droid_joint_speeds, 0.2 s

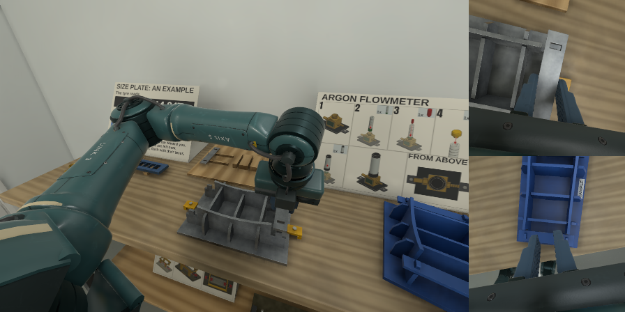R joints 107 48 -75 111 -85 97 49, 453 -172 175, 35 10 -93, 27 -96 -1, 20. L joints 104 38 -87 123 -97 98 99, 416 130 81, 37 11 -92, 27 -96 0, 25. Torso joints 262. Base. Head 34 28. Camera 105 50 367, 73 49 -48, 56 -83 0

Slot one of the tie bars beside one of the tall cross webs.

[0.00, 0.01, 0.00, 0.01, 0.00, 0.00, -0.01, 0.82, -0.05, -0.01, -0.04, 0.03, -0.07, -0.03, 0.04, 1.00, 0.000, 0.000, 0.000, 0.00, 0.00, 0.00]
